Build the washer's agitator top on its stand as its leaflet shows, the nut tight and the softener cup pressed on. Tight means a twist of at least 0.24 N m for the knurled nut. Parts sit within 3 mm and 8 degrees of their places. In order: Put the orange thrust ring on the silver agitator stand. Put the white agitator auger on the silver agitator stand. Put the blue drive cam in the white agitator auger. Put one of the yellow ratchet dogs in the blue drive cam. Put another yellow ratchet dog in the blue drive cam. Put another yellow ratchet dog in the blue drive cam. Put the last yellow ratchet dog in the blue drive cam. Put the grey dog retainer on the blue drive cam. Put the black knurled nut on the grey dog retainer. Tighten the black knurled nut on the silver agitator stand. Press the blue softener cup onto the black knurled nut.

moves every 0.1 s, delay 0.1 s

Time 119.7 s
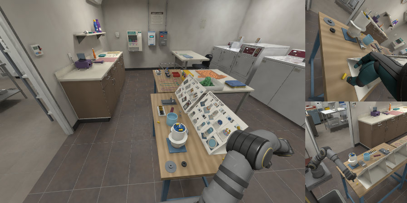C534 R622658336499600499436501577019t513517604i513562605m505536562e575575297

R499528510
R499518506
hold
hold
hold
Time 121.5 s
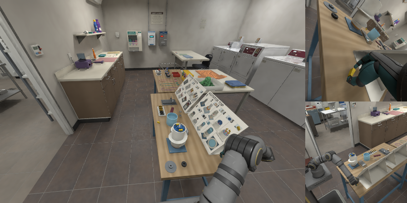C534 R622677341499600499436500577019t513517604i513562605m505536562e580586303

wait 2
Rt500505500i500495500
hold
Ri500494500
Rt499504500i500494500
Ri500494500
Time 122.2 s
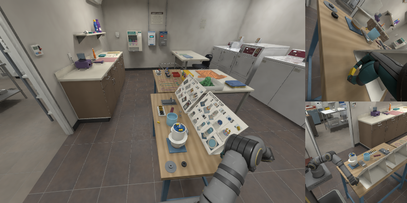C534 R622678342499600500436500577013t513522604i513557606m505536562e580587303

Rt500501500i500497499
Rt501505499i501494498m500500498
Rt502510498i502491497m500500497
Rt501511497i501491497
Rt501512497i501490497m500500497
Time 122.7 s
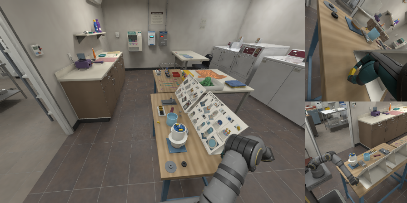C534 R622678342499600500436500577011t513522605i513554605m505537561e580587303

Rm500500497
Ri502489497
Rm500500497
hold
hold
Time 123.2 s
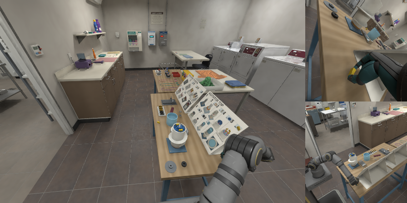C534 R622678342499600500436500577010t513523604i513555605m505537557e580587303

R499490499m500500498
R499479497
R500465491
R501456485m500501498
R501445483
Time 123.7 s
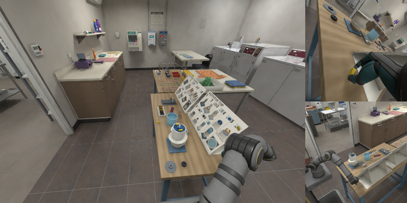C534 R622673341499600500436500577010t513523604i513555605m506537554e579584301

R500436484e482471484
R498428490
R494425497500502500500
R484427505499506500500
R472431512500509500500
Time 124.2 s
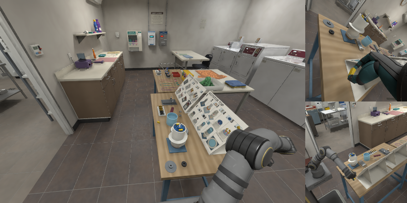C534 R622649336500600500436500577011t513523604i513555605m506538552e572572295

R460439518500512500500
R453445523500513500500
R447453527500513501500
R443459530500513501500
R441464533500514501500
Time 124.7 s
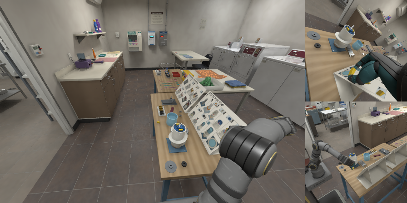C534 R608625342500600500448500585011t513523604i513555605m506538552e557560286

R439468535500514500500
R438473536500514500500
R436478537500514500500
R434484536501515500500
R432490535501515500500
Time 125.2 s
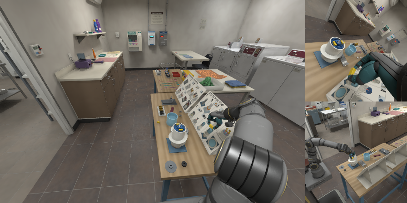C534 R585613356500600499465501594011t513523604i513554605m506538552e547554274

R433500535501516500500
R437509533501516500500
R451522527501514500500
R465532518501511500500
R481539510500507501500
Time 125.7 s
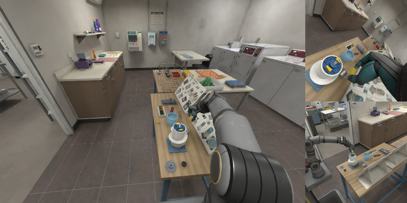C534 R560613369501600499485501599011t513523604i513554605m506538552e543553271

R491541505
R497536502
R499530501
R500519500
hold
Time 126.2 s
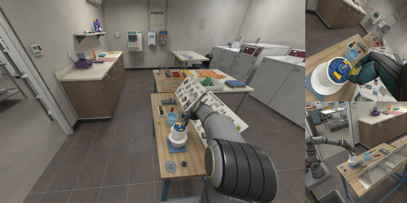C534 R555627372500600499491501600011t513523604i513554605m506538552e542554275

hold
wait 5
R501500501
hold
hold
Rt502511497i501490498
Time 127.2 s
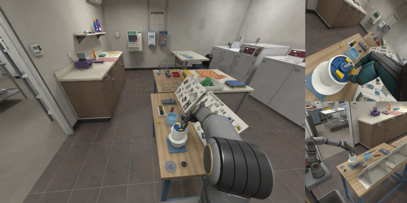C534 R555630372500600499491501600011t513523604i513554605m506538552e542554276

hold
hold
hold
hold
hold
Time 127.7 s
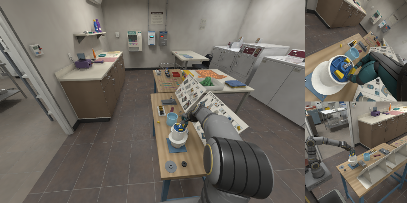C534 R555630372500600499491501600010t514523604i512555606m506538552e542554276

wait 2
R500501501500499500500
R500502501500498500500
R500503501
R500504501501498500500
R499505500t500510497
R499505500500499500500
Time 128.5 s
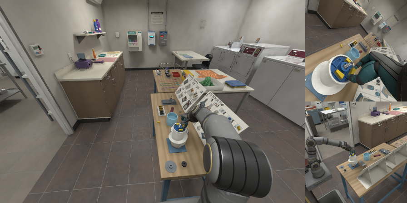C534 R555631372500600500489500599010t514523604i512555606m506538552e542554277

R500506500
R500506500
R501507500
hold
Rt499510497i502488496
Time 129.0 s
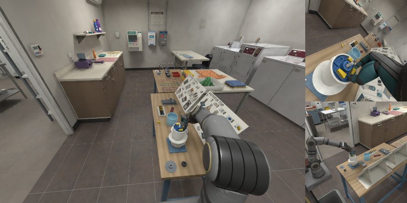C534 R555633372500600500488500599010t514524604i512555606m506538552e542555277

hold
hold
R500502500
hold
R500500501
hold
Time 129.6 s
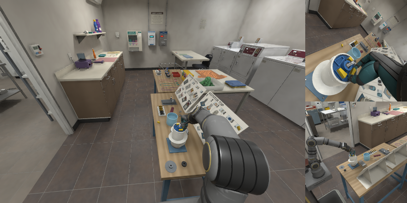C534 R555633372500600500488500599010t513523604i513555605m506538552e542555278

hold
hold
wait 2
Ri501490498
Rt500505499i501495499
Rt500499500i500500499
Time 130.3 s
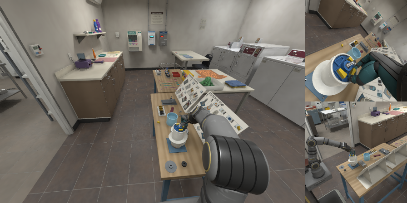C534 R555633372500600500488500599011t513523604i513555605m506538552e542555278

Ri500501500
Rt500498500i500502500
Rt500498500i500502500
Rt500497500i500503500
Rt500497500i500504500
Rt500498500
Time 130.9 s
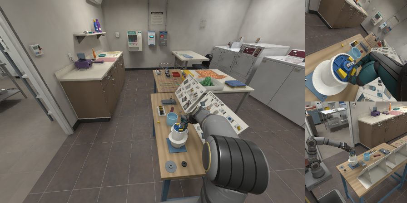C534 R555633372500600500488500599015t513520604i512558605m506538552e542555278

hold
Rt500498500
R501496500
R501489500
R500481500
R499475500m500499503
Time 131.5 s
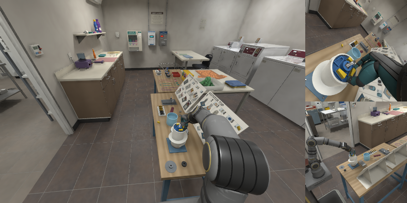C534 R555632372500600500488500599019t513518604i512561605m506538552e542555277

R499472500m500499505
R500469500m500500506
R500470500i500501500m500500505
R500473500m500500505
R500481500
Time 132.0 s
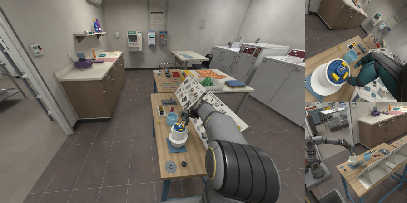C534 R555622372500600500488500599019t513517604i512561605m506537558e542554274

hold
hold
R501498501
Rm500500501
hold
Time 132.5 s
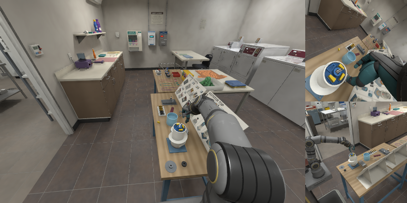C534 R555617372500600500488500599019t513517604i512562605m506537562e542554272

hold
B499505499
B498519496
B496534493
B495544491
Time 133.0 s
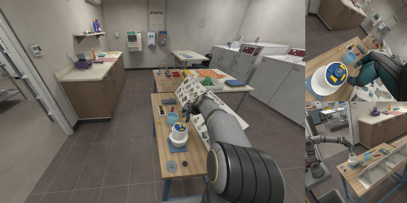C534 R545615373499600500488500599019t513517604i512562605m506537562e533552273

B495542492
B497532494
B499515496
B500505495
B500505490
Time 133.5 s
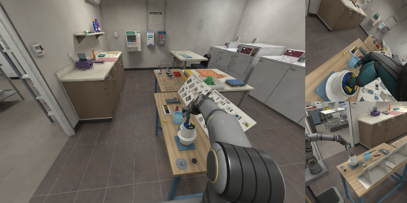C534 R550617375500600500487500599019t513517604i512562605m506537562e539554275

B500510483
B500515475
B500519468
B500524461
B500528455
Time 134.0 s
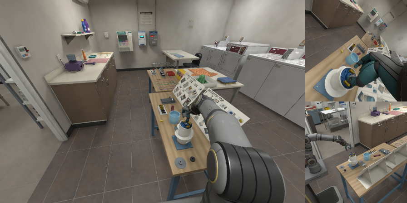C534 R548618371500600500488500599019t513517604i512562605m506537562e537555271

B501531448
B501534442
B501538436
B501541432
B502544427
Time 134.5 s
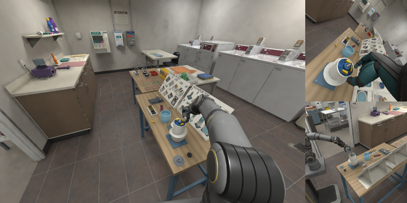C535 R550615374500600500488500599019t513517604i512562605m506537562e539551275

B503547423
B503549419
B502550416
B502551414
B503553412
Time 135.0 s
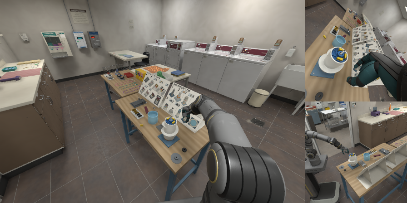C533 R548614373500600500489500599019t513517604i512562605m506537562e536550274

B504554411
B503554410
B503554410
B503554410
B503553412
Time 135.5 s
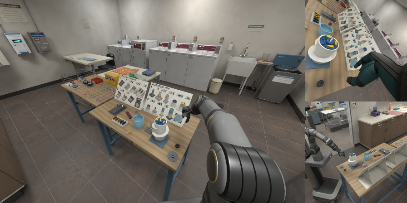C535 R549616372500600500490500599019t513517604i512562605m506537562e537553273

B503552414
B503550416
B503548419
B502546423
B502544427
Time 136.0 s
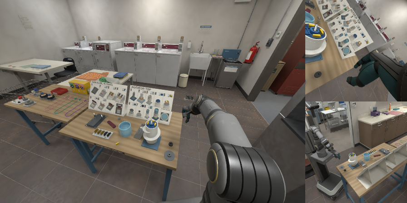C534 R551614372500600500489500599019t513517604i512562605m506537562e539551273

B502542431
B502539436
B501535441
B501531447
B500527454
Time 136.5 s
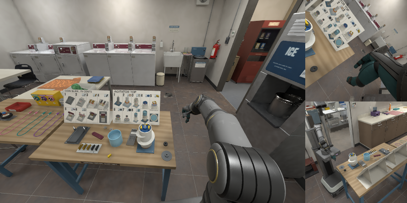C533 R550615376500600500487500599019t513517604i512562605m506537562e540551276

B500524461
B500520468
B500516474
B500511481
B500506489
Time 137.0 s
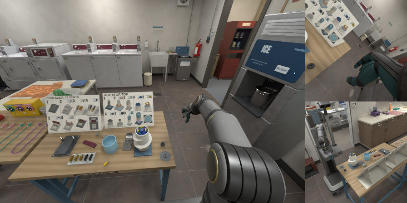C534 R548618373500600500486500599019t513517604i512562605m506537562e538555273

hold
hold
hold
hold
R496491499500502500500
R490483497500504500500
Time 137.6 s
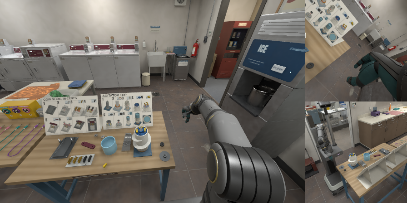C534 R547615374500600500487500599019t513517604i512562605m506537562e536552274

R478477493500506500500
R465476489500508500500
R451481485500510500500
R440487481500511500500
R433493479500511500500
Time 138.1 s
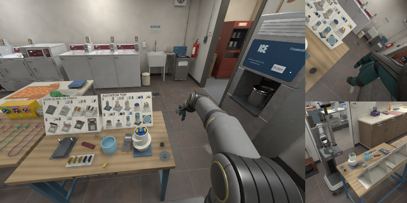C534 R538608371500600500495500600019t513517604i512562605m506537562e535551268

R430498478500511500500
R428504477500511500500
R427508477500511500500
R426512476500511501500
R426514477500510501500
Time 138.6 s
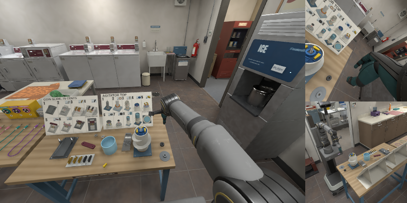C534 R511608362500600500510500600019t513517604i512562605m506537562e534551262

R428516478500510501500
R429518479500510501500
R429521479500510501500
R429525479500510501500
R430528478500510501500
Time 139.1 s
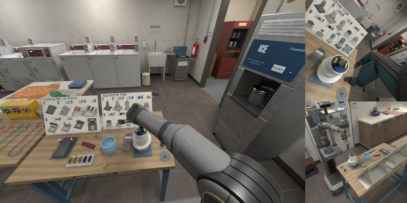C534 R483614354500600500523500597019t513517604i512562605m506537562e529551269

R432531478500510501500
R434534478500509500500
R434537479501509500500
R436541481501509500500
R439544482501509501500
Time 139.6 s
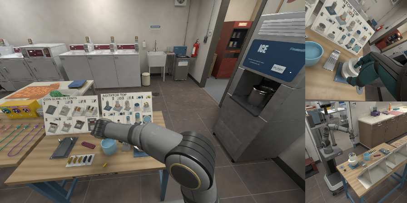C534 R456626346500600499535501594019t513517604i512562605m506537562e516557284

R444548484500509501500
R447552485500509501500
R453556486500508501500
R458559488500508501500
R469557490501507501500
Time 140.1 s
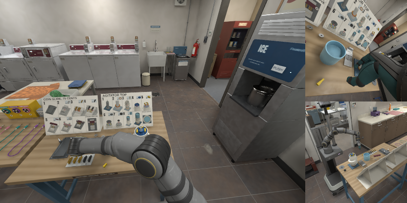C534 R434645339500600500547500588019t513517604i512562605m506537562e496572293

R478553493501506501500
R487543495
R493533497500503501500
R496520498
R499511500
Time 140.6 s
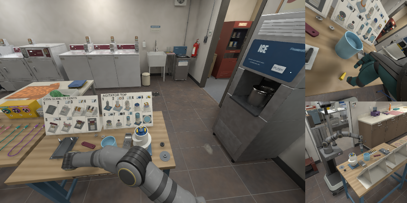C534 R425664336499600500553500585019t513517604i512562605m506537562e485587294

R500504500500500500500
hold
hold
hold
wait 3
R501506502
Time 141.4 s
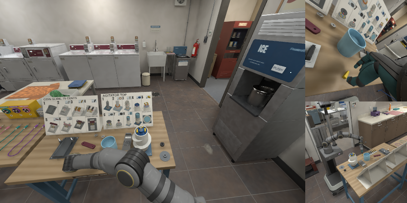C534 R424667336499600500554500584019t513517604i512562605m506537562e483589294

R502512503
R502518503
R502519502
R502517501
R502515501
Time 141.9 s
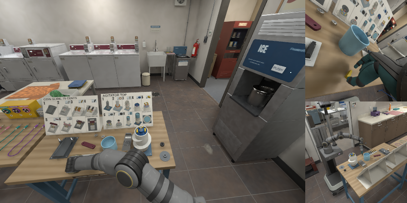C534 R424672337499600500554500584019t513517604i512562605m506537562e483591294

R502510501
hold
hold
hold
hold
Rt499504500i500495500
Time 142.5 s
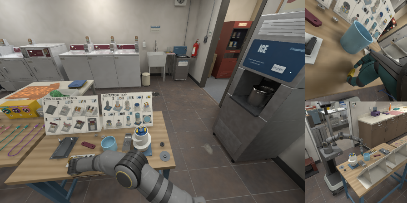C534 R425676337499600500554500584019t513517604i512562605m506537562e482593294

hold
Ri500495500
Rt500503501i500495500
Rt500503501i500495500
Rt500504500i500495500
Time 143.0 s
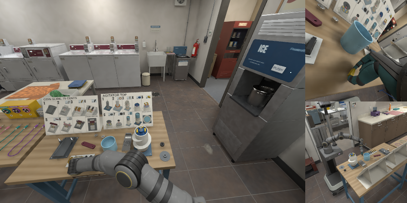C534 R425676337499600500554500584013t512521605i512556606m506537562e482593294

Rt501503499i501497499
Rt501507498i501493498m500500498
Rt501510497i502490497m500500497
hold
Rt501511497i502489497m500500497
Ri501490497m500500497
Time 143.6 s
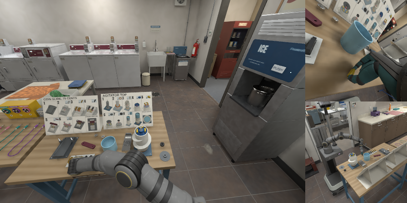C534 R425676337499600500554500584008t513524604i513553605m506537560e482593294

hold
R501494501m500500497
R501485501
R502472501500497500500
R504460501500492500500m500500498e516472501
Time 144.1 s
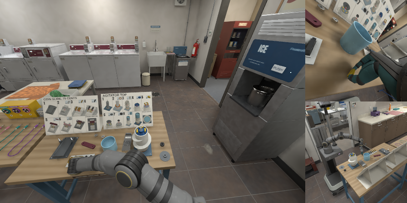C534 R425674337499600500554500584008t513524604i513552605m506537556e482592294

R507452503500486500500
R511449505500480500500
R515449507500477500500m500501498
R518452508500474500500
R521455509499474500500
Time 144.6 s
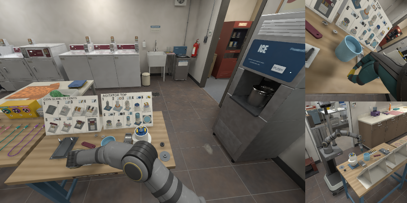C534 R427658338499600500538500593008t513524604i513552605m506537554e491579294

R524458510499473500500
R525462511500473500500
R526465512500473499500
R526467512500473499500
R527469513500473499500
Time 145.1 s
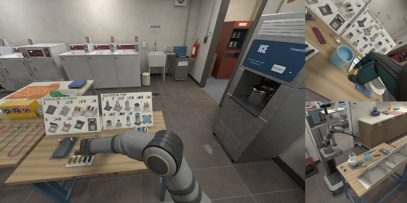C534 R436642342499600500502500600008t513524604i513552605m506538552e507564291

R528471513500473500500
R528473513500473500500
R528474513500473500500
R529476513500473500500
R529477514500473500500
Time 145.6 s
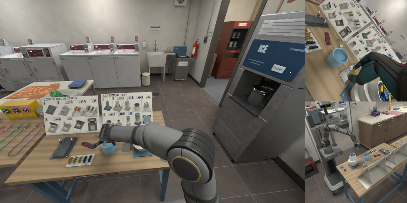C534 R446631346500600499467501594008t513524604i513552605m506538552e521556284

R530478514500473500500
R530480513500473500500
R530481512500473500500
R530483512500473500500
R529484512501472500500
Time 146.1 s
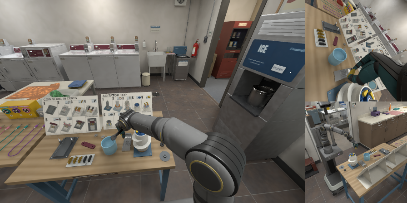C534 R457623351500600499436501577008t513524604i513552605m506538552e529553279

R528485512500472500500
R527486511500472500500e518504513
R527487511500472500500
R526489511500472500500
R526492511500472500500
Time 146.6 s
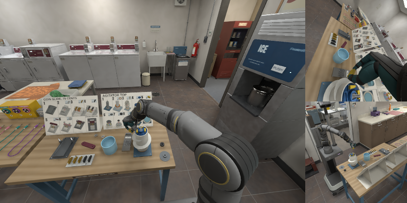C534 R468617355501600500413501549008t513524604i513552605m506538552e535554282

R524494510500473500500
R523498510500473500500
R521501509500474500500
R517506508500475500500
R514512506500478500500
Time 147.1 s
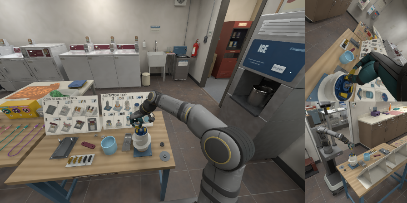C534 R477615359501600500401501514008t513524604i513552605m506538552e542558291

R509519504500483500500
R506527502499489500500
R503530500
R502529500
R501522499500499500500
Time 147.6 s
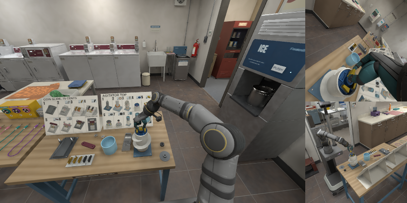C534 R481622361501600500400501492008t513524604i513552605m506538552e546563299

hold
R500506500
hold
hold
hold
